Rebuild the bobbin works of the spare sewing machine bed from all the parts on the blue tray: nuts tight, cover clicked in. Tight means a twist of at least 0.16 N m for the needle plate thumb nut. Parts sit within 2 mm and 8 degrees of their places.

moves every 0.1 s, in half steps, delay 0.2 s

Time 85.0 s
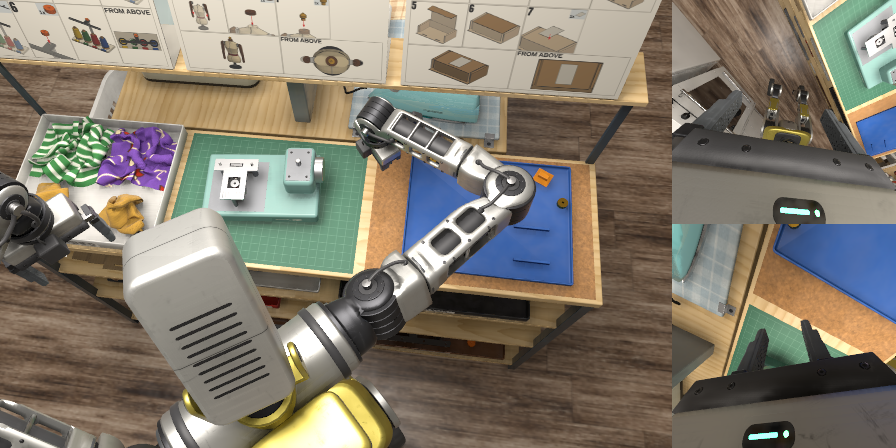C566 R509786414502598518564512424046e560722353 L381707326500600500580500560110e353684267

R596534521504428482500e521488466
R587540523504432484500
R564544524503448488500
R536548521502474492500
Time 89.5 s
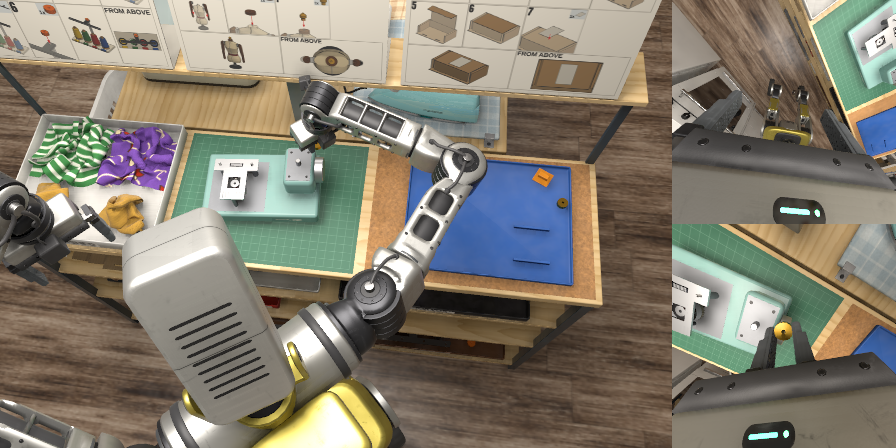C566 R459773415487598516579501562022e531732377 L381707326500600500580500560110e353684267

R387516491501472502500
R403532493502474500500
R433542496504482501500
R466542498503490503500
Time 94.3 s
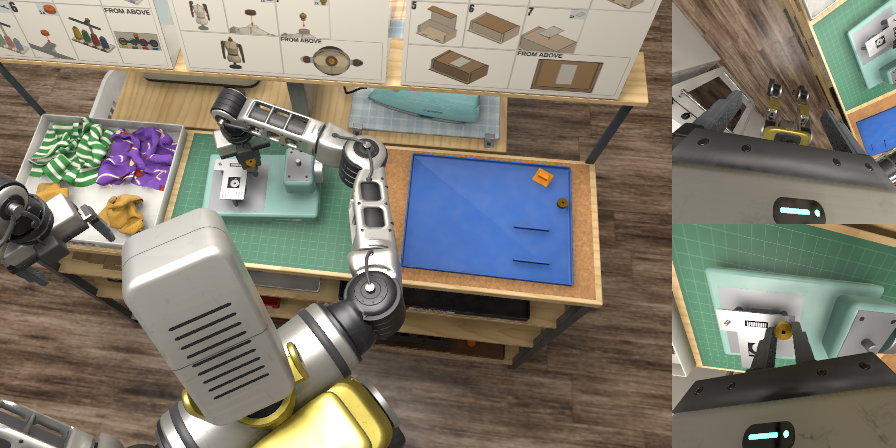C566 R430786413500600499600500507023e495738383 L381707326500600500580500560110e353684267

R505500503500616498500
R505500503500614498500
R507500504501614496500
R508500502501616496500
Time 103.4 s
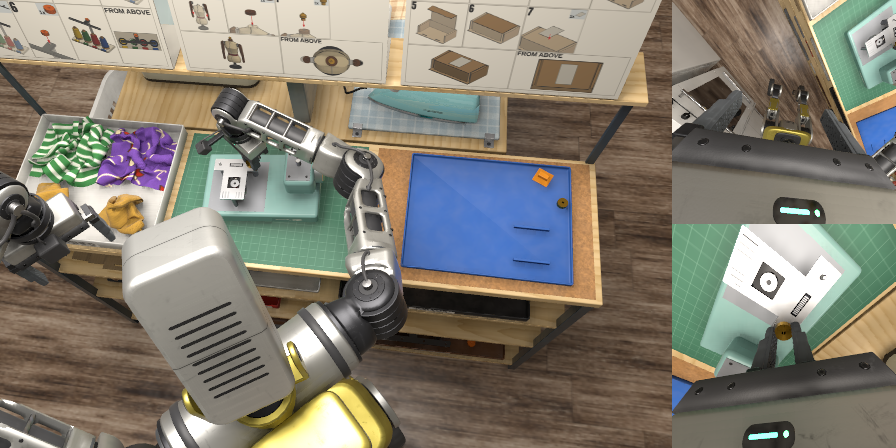C566 R430787414500600500446500584021e493747381 L381707326500600500580500560110e353684267

R502498499498610500500
R502498499500576500500
hold
R502498500500506500500
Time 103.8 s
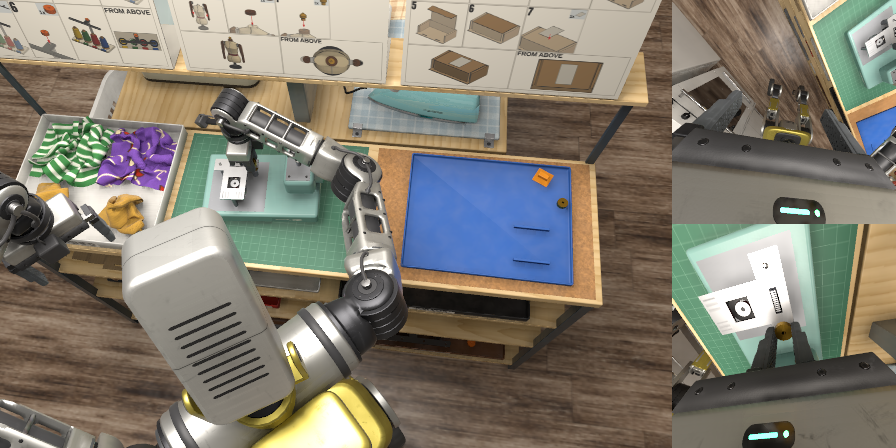C566 R430787413500600500523500597021e492749380 L381707326500600500580500560110e353684267

hold
hold
R502498500500500500515
R502498500500500500510
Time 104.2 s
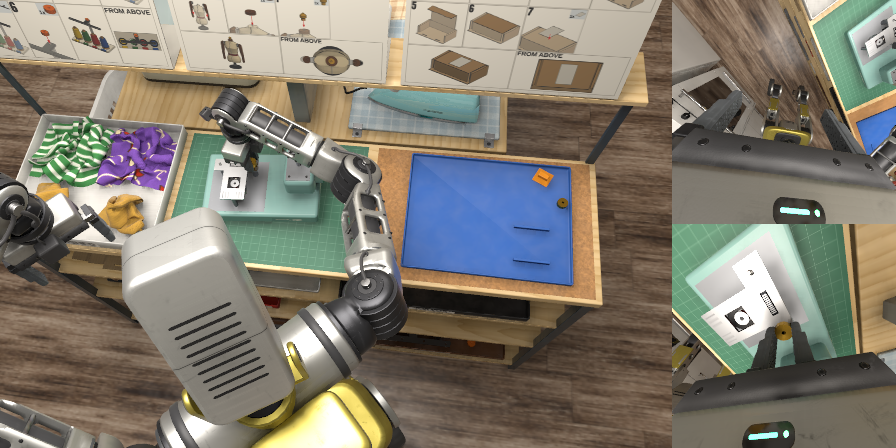C566 R430787413500600500530500595021e492749380 L381707326500600500580500560110e353684267

hold
hold
R498500500500496500500
R500500500500462500500
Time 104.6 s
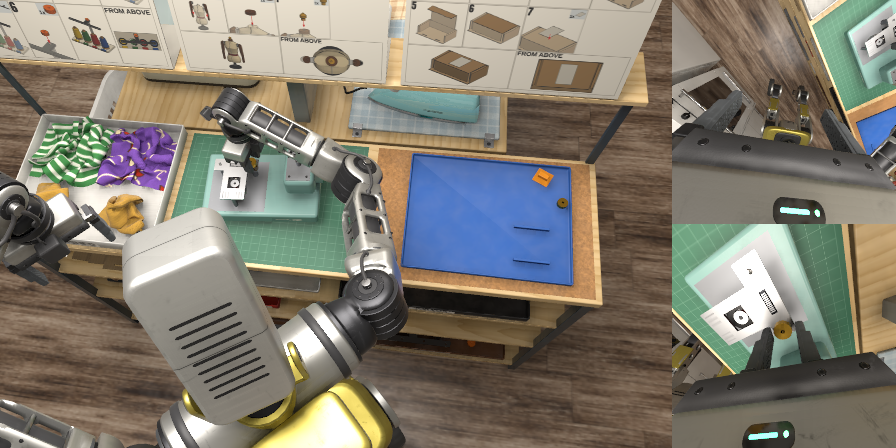C566 R431786413500600500530500595031e492749380 L381707326500600500580500560110e353684267

R500500498500418500500
R500500500500394500500
R498500500500388500500
R500500500500388500500
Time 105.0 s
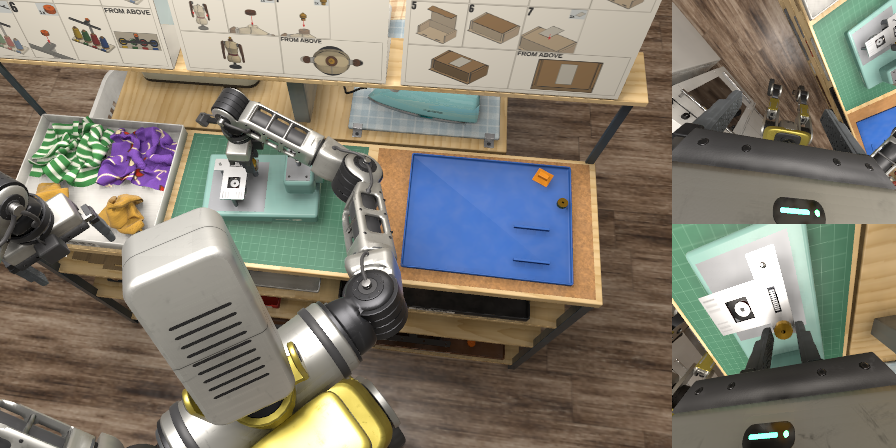C566 R431786413500600500490500599031e493747381 L381707326500600500580500560110e353684267

R502500500500388500500
R500500500500388500500
R498500500500388502500
R500500500500388502500
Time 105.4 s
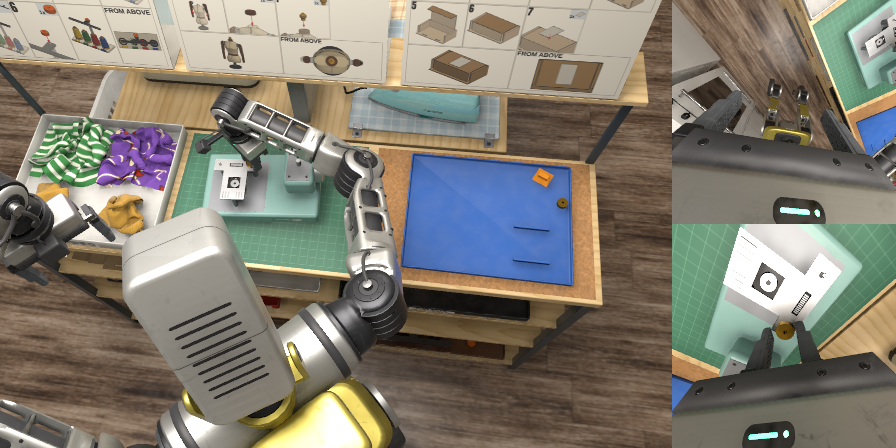C566 R431786413501600500413501549031e494744382 L381707326500600500580500560110e353684267

R502500500500388500500
R500500500500388500500
R500500500500388500500
R500500500500388500500
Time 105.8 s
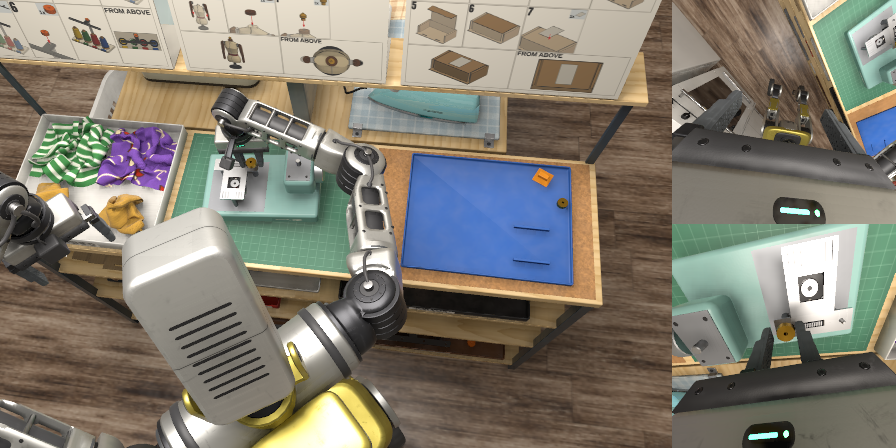C566 R431786413501600500402501478031e494742382 L381707326500600500580500560110e353684267

R500498500500388502500
R500500500500388502500
R500500500500386500500
R500500500500386500500
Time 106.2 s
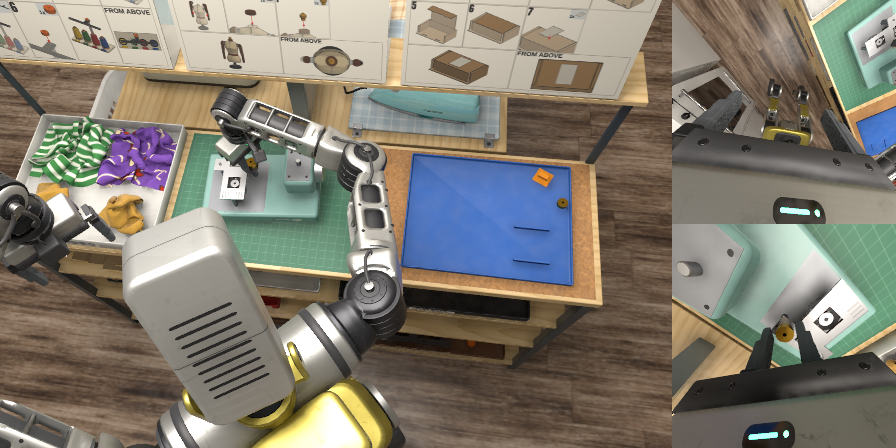C566 R431786413500600500452500413031e495740383 L381707326500600500580500560110e353684267

R500500502500388500500
R500500500500388500500
R500500500498388501500
R500500500498388501500
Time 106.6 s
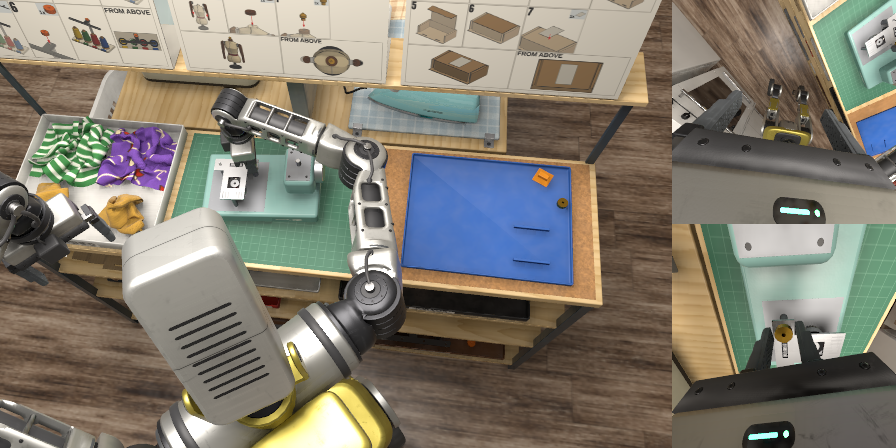C566 R431786413501600500534500406031e495738383 L381707326500600500580500560110e353684267

R500500500500388500500
R500500500500388500500
R500500500500388500500
R500500500500388502500
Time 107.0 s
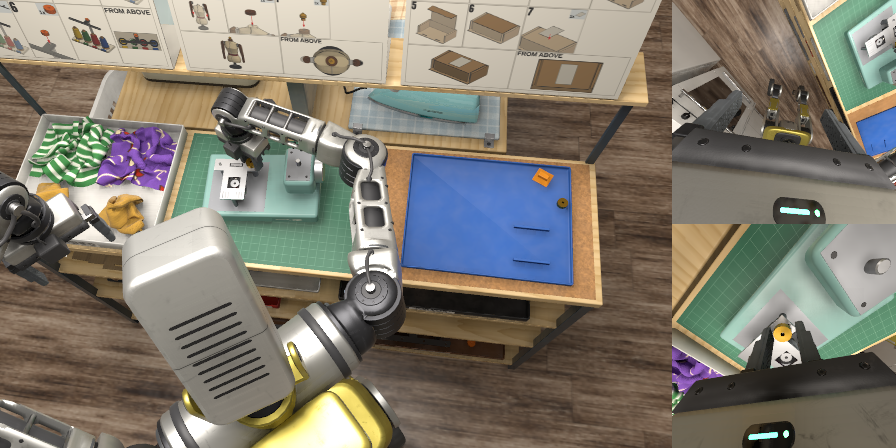C566 R431787413501600500593499463031e495737383 L381707326500600500580500560110e353684267

R500500500500390502500
R500498500500426500500
R500498500500470500485
hold
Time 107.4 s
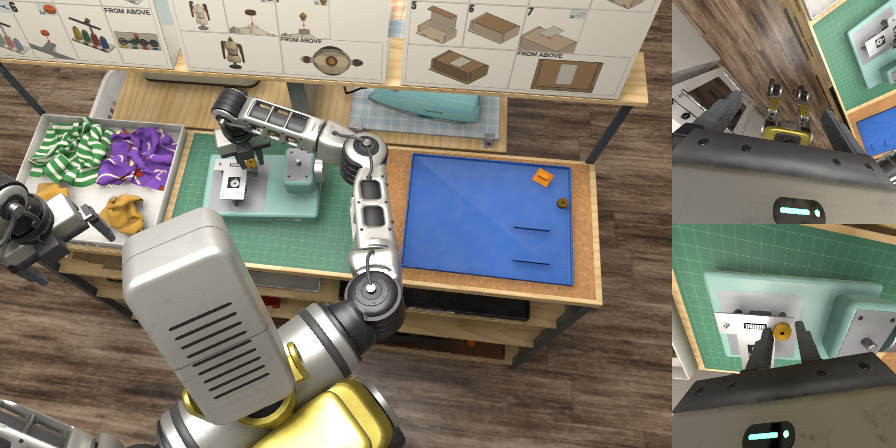C566 R431786413500600500591500541031e496736384 L381707326500600500580500560110e353684267

hold
hold
R502502500500504498494
R502502500500540498500
R501502502500584498500
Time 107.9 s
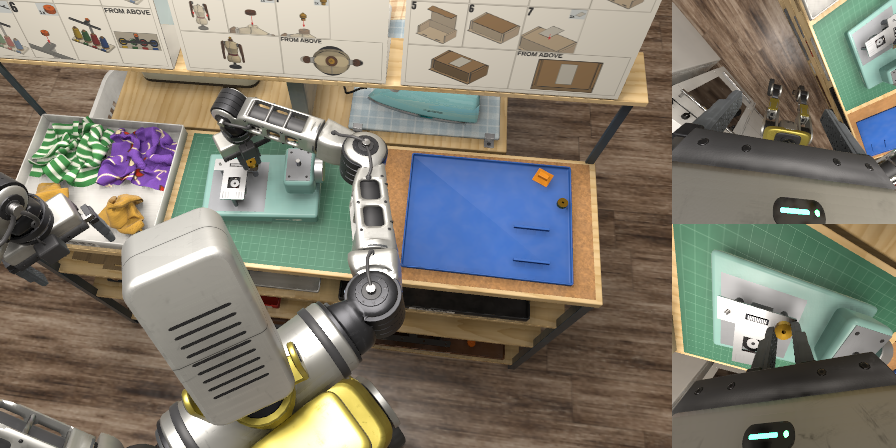C566 R430786413500600500588500547021e496736384 L381707326500600500580500560110e353684267

R503502503500608498500e499514498
R503502503500614498500
R504502501500614498500
R506502501500614498500
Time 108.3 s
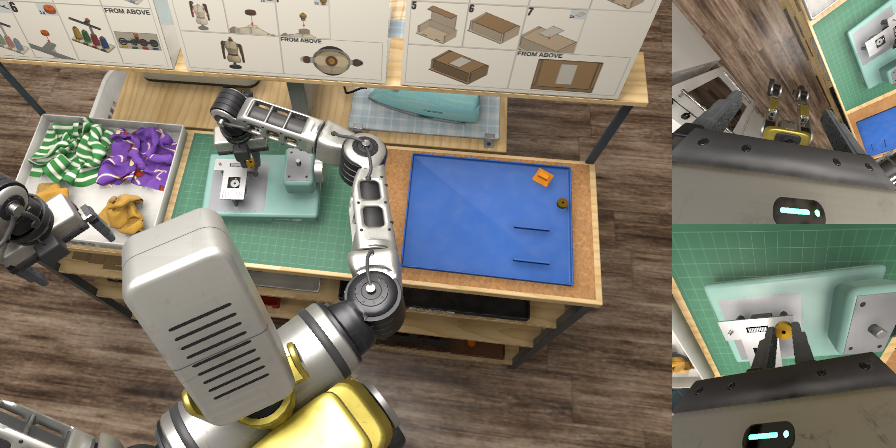C566 R430786413500600500599500487021e495738383 L381707326500600500580500560110e353684267

R506502501500614498500
R506500501500614498500
R506500501499614498500
R506500499499614498500
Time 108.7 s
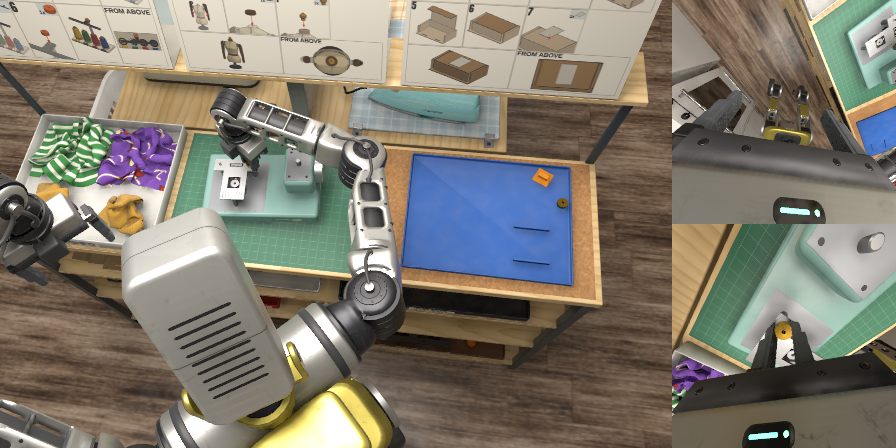C566 R430786413500600500548500412021e495739383 L381707326500600500580500560110e353684267

R506500499499616498500
R506500499499616496500
R507500498499614496500
R507500498499614498500
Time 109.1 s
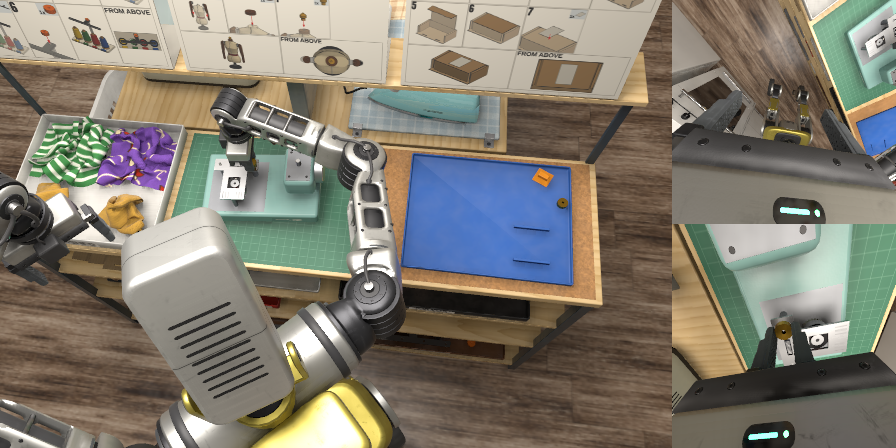C566 R430786413499600500475500403021e495740383 L381707326500600500580500560110e353684267

R507500498499614498500
R507500498499614498500
R507500498499614498500
R505500495499614498500
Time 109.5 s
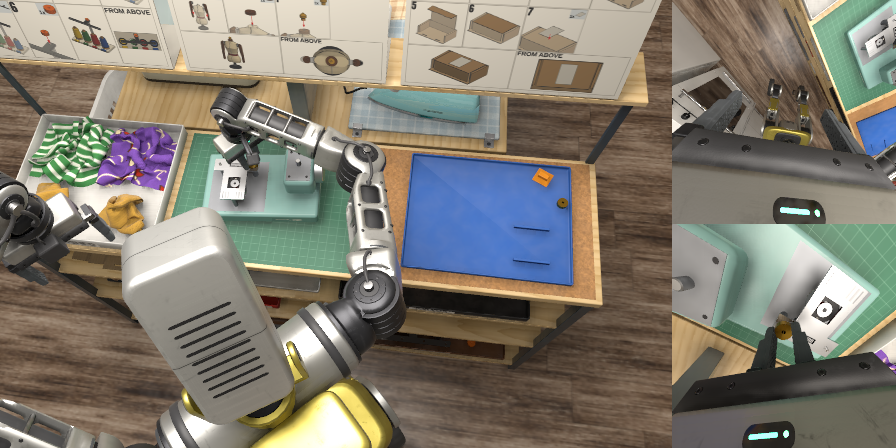C566 R430786414500600500411500454021e494742382 L381707326500600500580500560110e353684267

R505500495499614498500
R505500495499614498500
R503500497498614500500e493518494
R503500497498614500500
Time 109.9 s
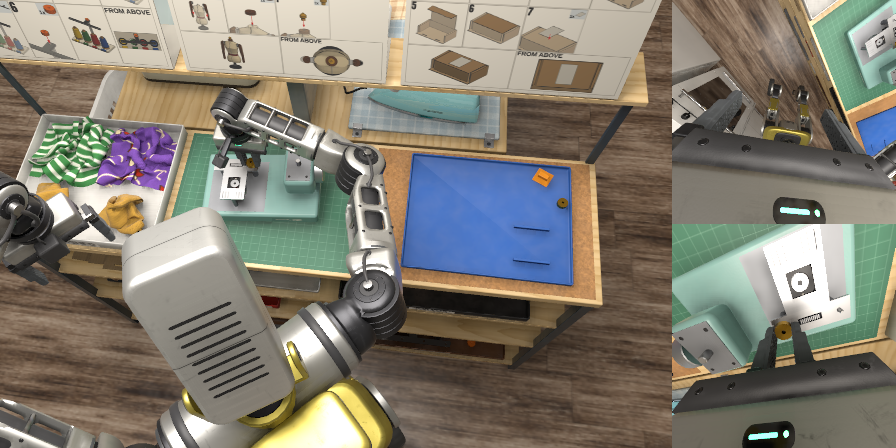C566 R430786414500600501407500536021e494744382 L381707326500600500580500560110e353684267

R503500497498614500500
R503500497498614500500
R502500499498614500500
R502500499498610500500
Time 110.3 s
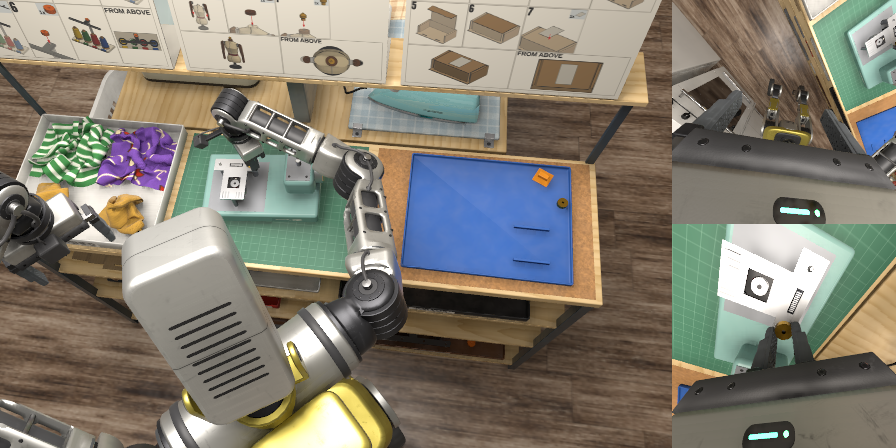C566 R430786414500600501465500594021e493747381 L381707326500600500580500560110e353684267

R502500499498576500500
hold
R502500500498506500500
hold
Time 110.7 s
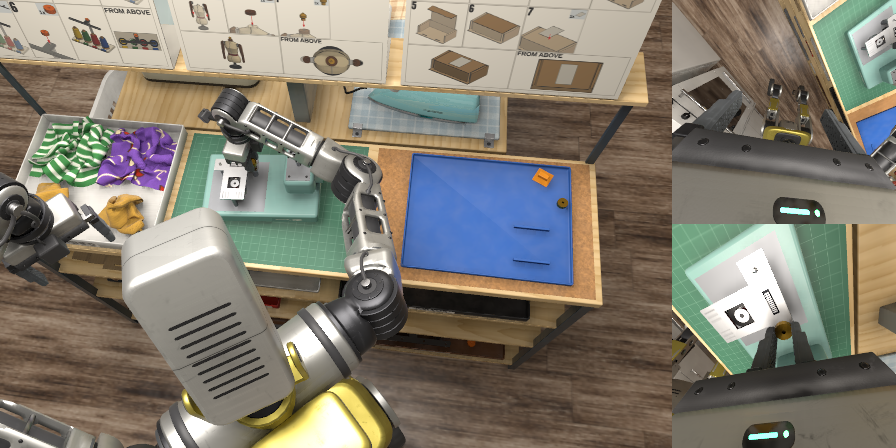C566 R430786413500600500529500596021e492749380 L381707326500600500580500560110e353684267

hold
R502500500500500500514
R502500500500500500510
hold
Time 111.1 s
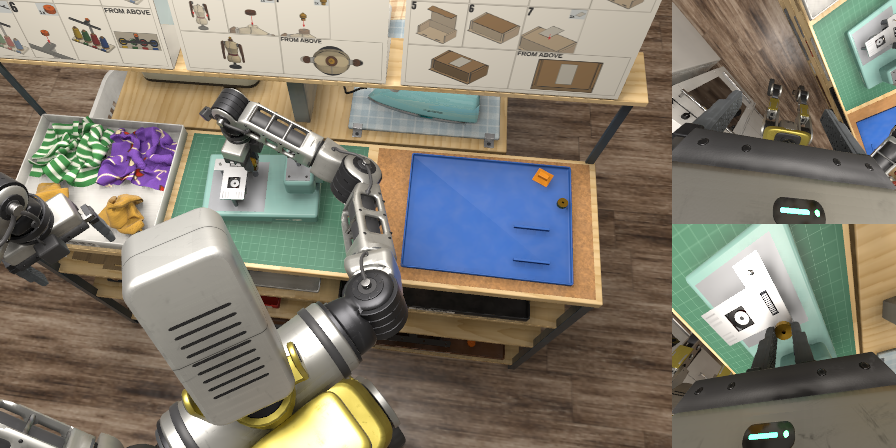C566 R430786413500600500530500595027e492749380 L381707326500600500580500560110e353684267

hold
R499500498498482500500
R498500500498440500500
R500500500500404500500
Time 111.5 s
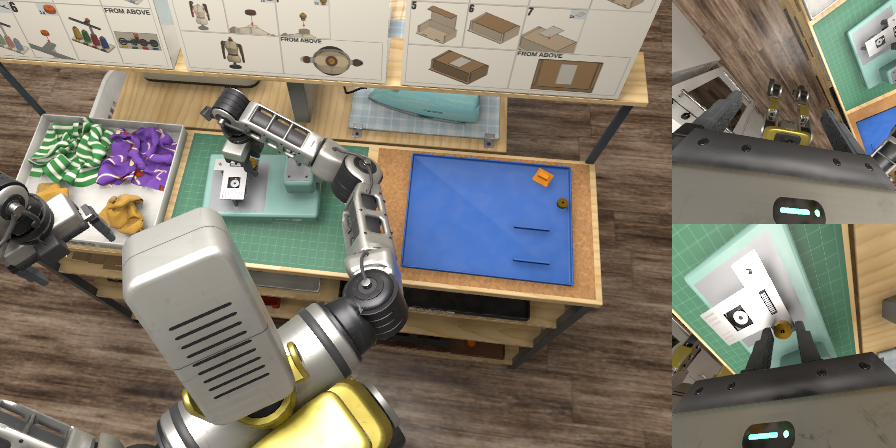C566 R431786413500600500528500596031e492749380 L381707326500600500580500560110e353684267

R502500500502390500500
R500500500500386500500
R500500500500386500500
R500498500500388502500
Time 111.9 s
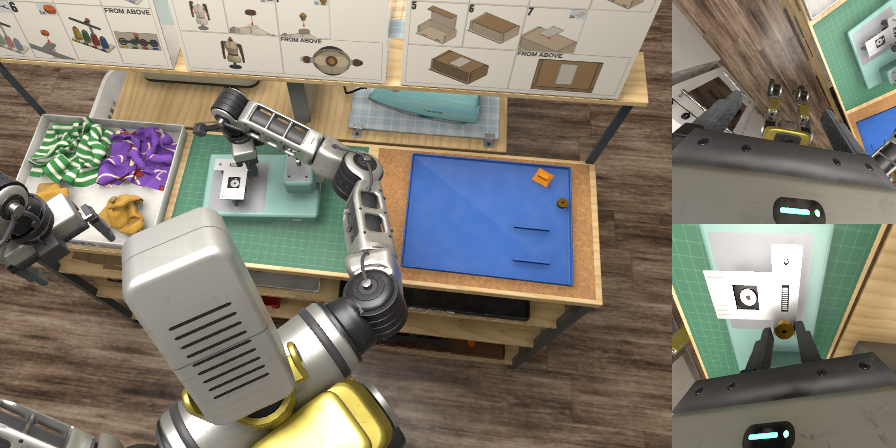C566 R431787413501600500459500591031e493746381 L381707326500600500580500560110e353684267

R500500500500388502500
R500500500500388500500
R500500500500388500500
R500500500500388502500
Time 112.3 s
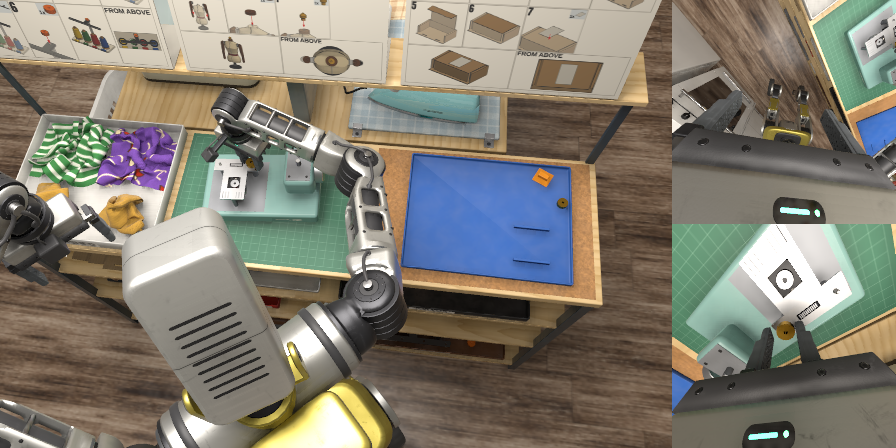C566 R431786413501600500405501530031e494743382 L381707326500600500580500560110e353684267

R500500500500388502500
R500500500500388500500
R500500500500388500500
R500498500500388502500
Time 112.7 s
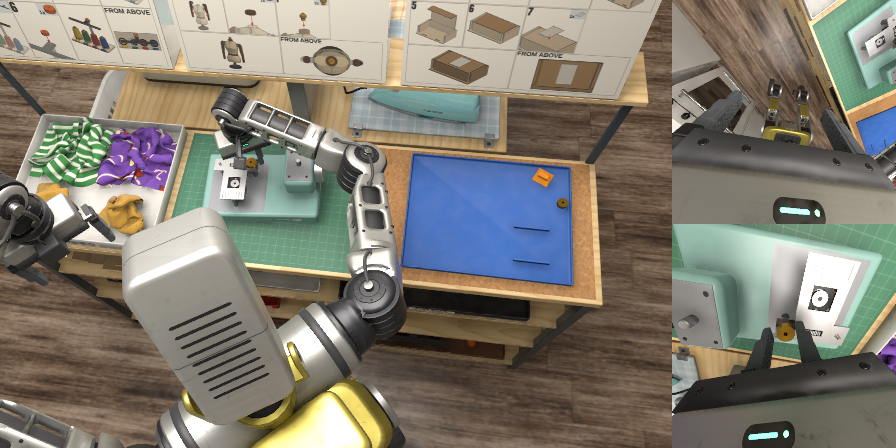C566 R431787413501600500414500448031e495741382 L381707326500600500580500560110e353684267

R500498502500388502500
R500500500500388500500
R500500500500388500500
R500500500500388500500
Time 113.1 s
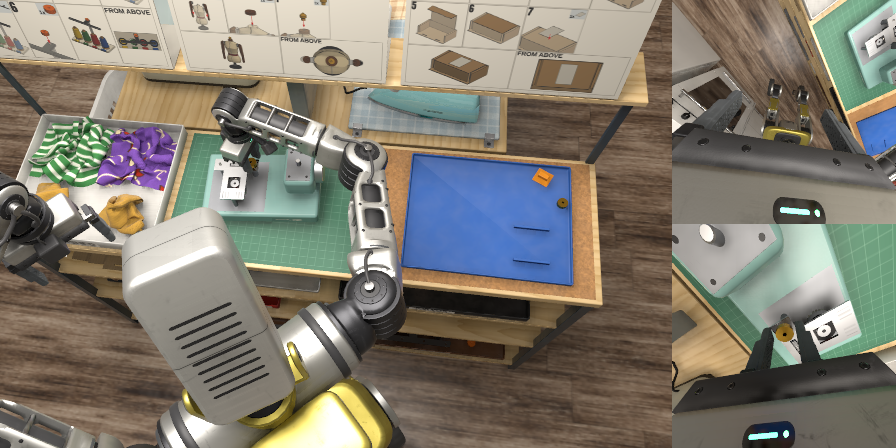C566 R431786413500600500482500402031e495739383 L381707326500600500580500560110e353684267

R500500500500388500500
R500500500500388500500
R500500500500388502500
R500500500498388501500
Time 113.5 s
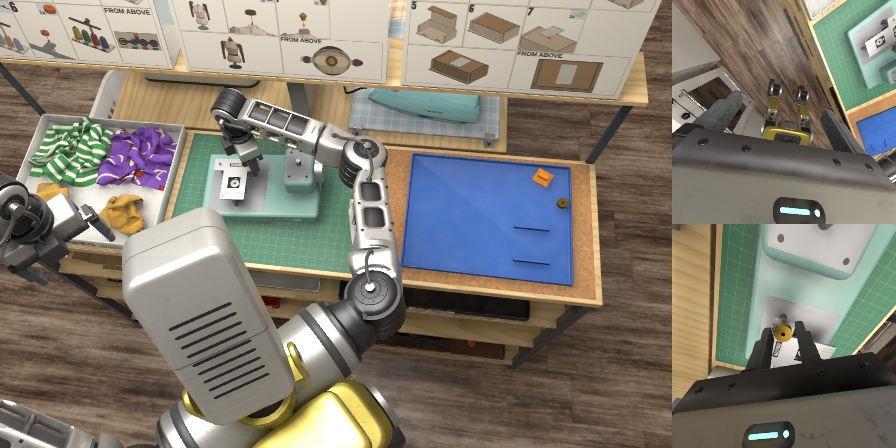C566 R431786413501600500569499428031e495738383 L381707326500600500580500560110e353684267

R500500500498388500500
R500500500500388500500
R500500500500386500500
R500500500500404500500
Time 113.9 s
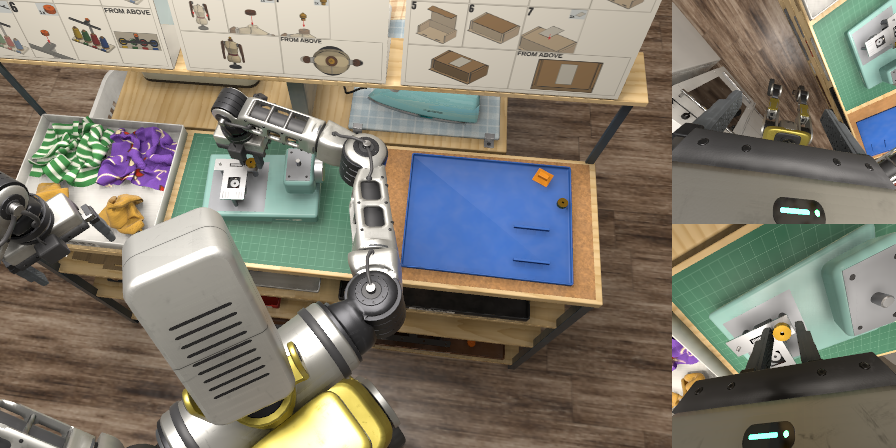C566 R431786413501600499600499493031e496736383 L381707326500600500580500560110e353684267

R498500500500448502500
R500500500500486500485
R500500500500500500500
hold
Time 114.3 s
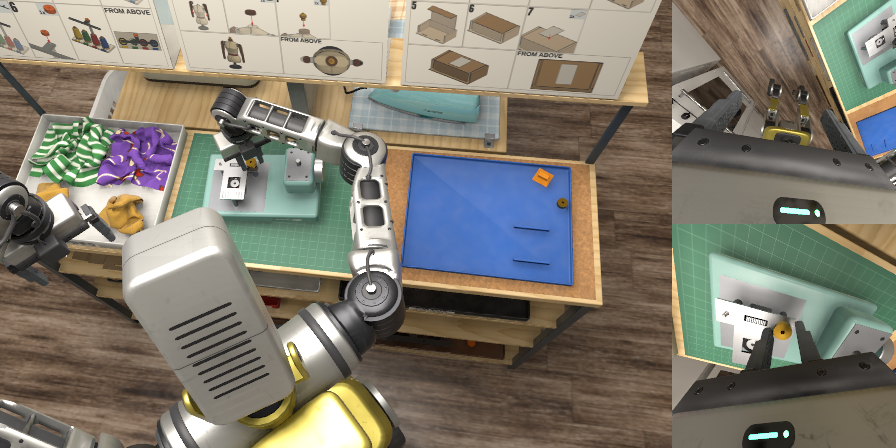C566 R430786413500600500588500547021e496736384 L381707326500600500580500560110e353684267

hold
R502500500500518500494
R502500500500560500500
R503500503500598500500
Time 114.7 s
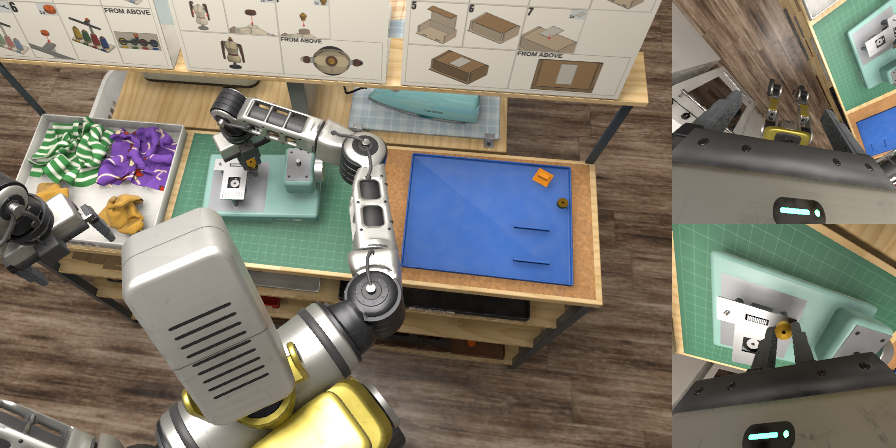C566 R430786413501600500589500545021e496736384 L381707326500600500580500560110e353684267

R503500503500612498500
R503500503500614498500e499514498
R504500501500614498500
R506500501500614498500
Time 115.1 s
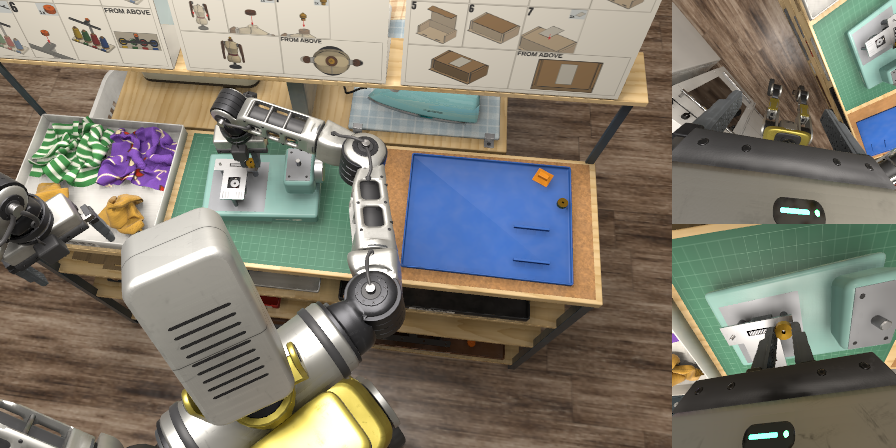C566 R430786413500600500594500467021e495737383 L381707326500600500580500560110e353684267

R506500501500614498500
R506500501500616498500
R506500501499616498500
R506500499499614498500
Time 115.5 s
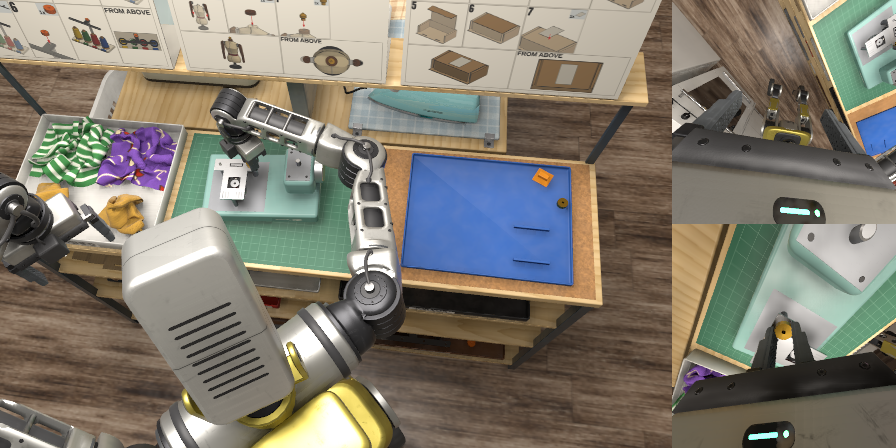C566 R430786413500600500538500407021e495739383 L381707326500600500580500560110e353684267

R506500499499614498500
R506500499499614498500
R507500498499614498500
R507500498499614498500
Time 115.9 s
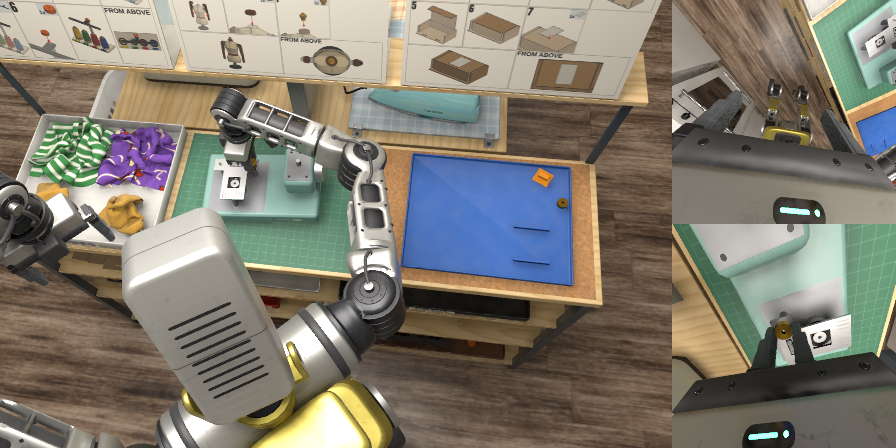C566 R430786414499600500466500406021e495741383 L381707326500600500580500560110e353684267

R507500498499614498500
R507500498497614497500
R505500495497614497500
R505500495499614498500
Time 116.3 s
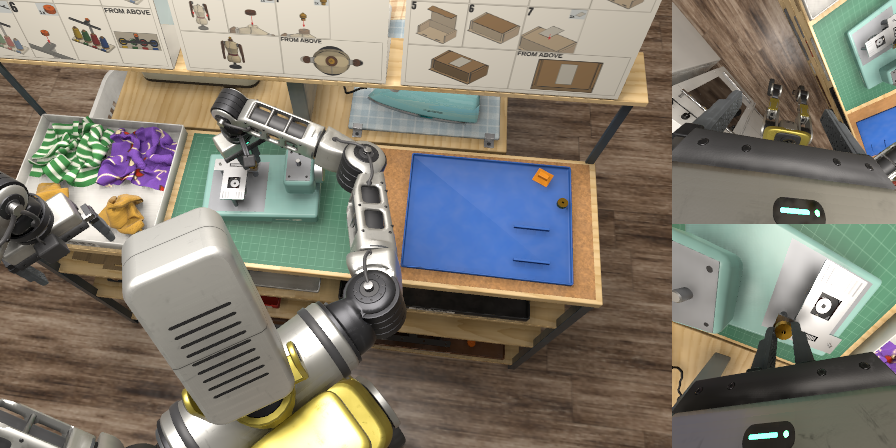C566 R430786414500600501407500463021e494742382 L381707326500600500580500560110e353684267

R505500495499614498500
R505500497499614498500
R503500497499614498500e491518494
R503500497499614498500
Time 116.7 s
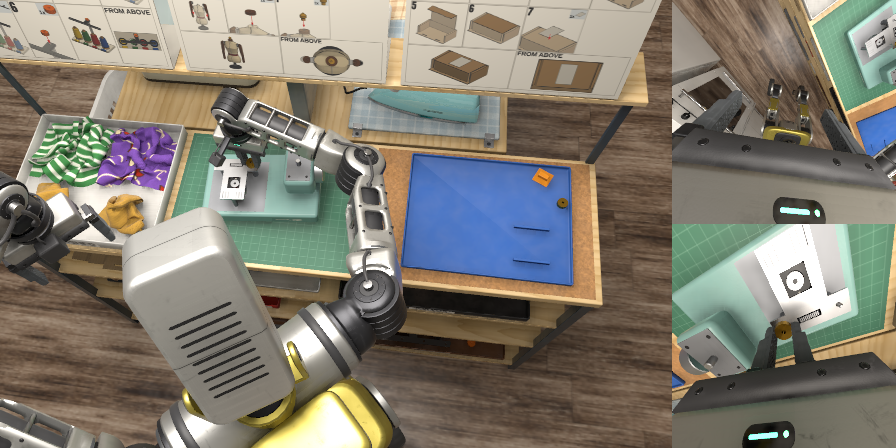C566 R430787414500600501411500546021e494744382 L381707326500600500580500560110e353684267

R503500497499614498500
R503500497498614500500
R502500499498612500500
R502500499498596500500
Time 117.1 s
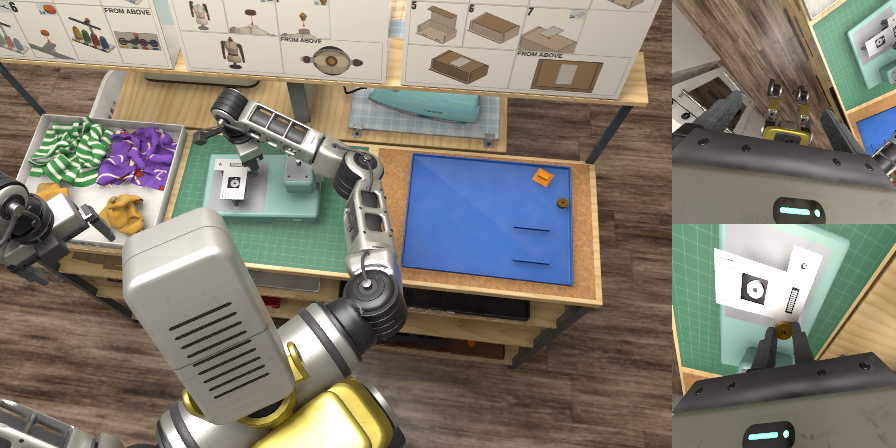C566 R430787413500600501476500597021e493748381 L381707326500600500580500560110e353684267

R502500499498552500500
R502500500498516500500
hold
hold
